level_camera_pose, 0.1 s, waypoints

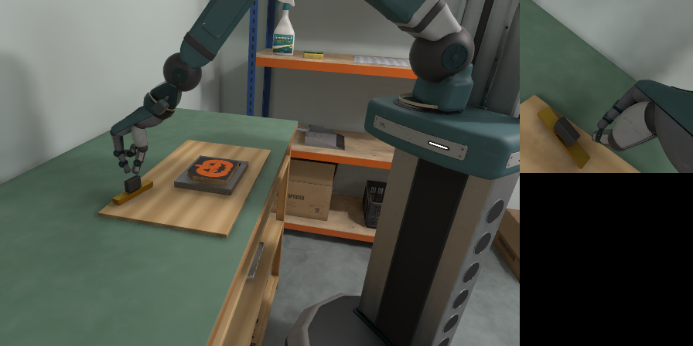R -265 324 690, -1 99 -16, -98 2 18, 0, tips 15 38 125, 16 56 125, 6 44 74. Base. Camera 378, 2 42 90, 100 -5 0
R434581423499599484402502518000t500500500i500500500m500500500 B500500500

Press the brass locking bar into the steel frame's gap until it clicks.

R434581423499599485402502518000t500499500
